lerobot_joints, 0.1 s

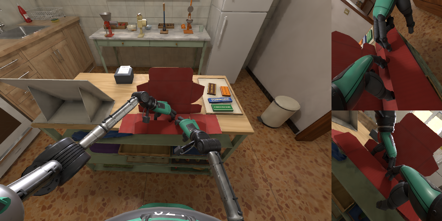R joints -9 -1 -13 109 9 -41 -16, 458 -59 849, 35 14 -93, 85 36 38, 73, tips 15 1 125, 24 93 125, 7 86 123, -10 40 66, -21 39 59. L joints 42 16 -44 66 63 -59 -62, 546 29 837, 19 2 -98, -16 99 -1, 81, tips 13 1 124, 22 -96 125, 7 -94 125, -10 -41 66, -22 -39 60. Torso joints 338. Base. Head 2 45. Camera 89 3 1396, 68 3 -73, 4 -100 0
{"right_j1.pos": -9.4, "right_j2.pos": -1.5, "right_j3.pos": -13.0, "right_j4.pos": 109.4, "right_j5.pos": 9.5, "right_j6.pos": -40.6, "right_j7.pos": -16.2, "right_grip.pos": 76, "right_thumb_x.pos": 15.1, "right_thumb_y.pos": 1.5, "right_thumb_z.pos": 124.6, "right_index_x.pos": 23.8, "right_index_y.pos": 92.5, "right_index_z.pos": 125.1, "right_middle_x.pos": 6.9, "right_middle_y.pos": 86.5, "right_middle_z.pos": 122.8, "right_ring_x.pos": -9.6, "right_ring_y.pos": 40.2, "right_ring_z.pos": 66.0, "right_little_x.pos": -21.3, "right_little_y.pos": 39.2, "right_little_z.pos": 59.5, "left_j1.pos": 42.0, "left_j2.pos": 15.5, "left_j3.pos": -43.8, "left_j4.pos": 65.9, "left_j5.pos": 62.5, "left_j6.pos": -59.4, "left_j7.pos": -61.7, "left_grip.pos": 85, "left_thumb_x.pos": 12.6, "left_thumb_y.pos": 1.2, "left_thumb_z.pos": 124.4, "left_index_x.pos": 22.3, "left_index_y.pos": -96.3, "left_index_z.pos": 124.6, "left_middle_x.pos": 6.7, "left_middle_y.pos": -94.2, "left_middle_z.pos": 125.4, "left_ring_x.pos": -9.9, "left_ring_y.pos": -40.7, "left_ring_z.pos": 65.9, "left_little_x.pos": -21.6, "left_little_y.pos": -39.0, "left_little_z.pos": 59.7, "t1.pos": 338.4, "forward.pos": 0.0, "left.pos": 0.0, "turn_left.pos": 0.0, "pan.pos": 2.2, "tilt.pos": 44.9}

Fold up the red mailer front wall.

{"right_j1.pos": -7.0, "right_j2.pos": -2.0, "right_j3.pos": -12.5, "right_j4.pos": 105.7, "right_j5.pos": 9.3, "right_j6.pos": -42.5, "right_j7.pos": -15.8, "right_grip.pos": 85, "right_thumb_x.pos": 15.4, "right_thumb_y.pos": 1.4, "right_thumb_z.pos": 124.4, "right_index_x.pos": 23.8, "right_index_y.pos": 91.3, "right_index_z.pos": 125.3, "right_middle_x.pos": 3.9, "right_middle_y.pos": 105.5, "right_middle_z.pos": 126.8, "right_ring_x.pos": -9.7, "right_ring_y.pos": 40.4, "right_ring_z.pos": 66.0, "right_little_x.pos": -21.0, "right_little_y.pos": 39.5, "right_little_z.pos": 59.1, "left_j1.pos": 42.4, "left_j2.pos": 14.1, "left_j3.pos": -43.9, "left_j4.pos": 61.6, "left_j5.pos": 63.4, "left_j6.pos": -58.8, "left_j7.pos": -64.3, "left_grip.pos": 82, "left_thumb_x.pos": 18.6, "left_thumb_y.pos": -1.8, "left_thumb_z.pos": 124.4, "left_index_x.pos": 26.2, "left_index_y.pos": -95.5, "left_index_z.pos": 125.5, "left_middle_x.pos": 6.6, "left_middle_y.pos": -94.4, "left_middle_z.pos": 125.4, "left_ring_x.pos": -9.9, "left_ring_y.pos": -40.7, "left_ring_z.pos": 66.0, "left_little_x.pos": -21.1, "left_little_y.pos": -39.1, "left_little_z.pos": 59.2, "t1.pos": 337.2, "forward.pos": 0.1, "left.pos": 0.0, "turn_left.pos": 0.0, "pan.pos": 2.0, "tilt.pos": 44.9}
